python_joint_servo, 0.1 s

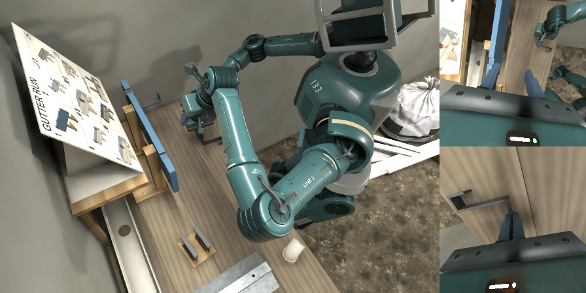R joints 73 8 -99 65 -101 73 -68, 503 -13 16, 0 0 -100, 78 63 0, 4. L joints 124 62 -93 120 -79 84 11, 426 218 398, 41 -16 -90, -71 -67 -20, 52. Torso joints 416. Base. Camera 202 747 1043, 16 -57 -80, -96 -28 0
right.servo_j([1.271, 0.137, -1.730, 1.139, -1.767, 1.271, -1.193])
right.gripper.move(0.004)
left.servo_j([2.164, 1.089, -1.632, 2.096, -1.375, 1.468, 0.185])
left.gripper.move(0.052)
torso.move(0.416)
base.move(0.000, 0.000, 0.000)

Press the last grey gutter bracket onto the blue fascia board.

right.servo_j([1.292, 0.144, -1.722, 1.162, -1.757, 1.291, -1.183])
right.gripper.move(0.000)
left.servo_j([2.164, 1.090, -1.632, 2.097, -1.375, 1.468, 0.185])
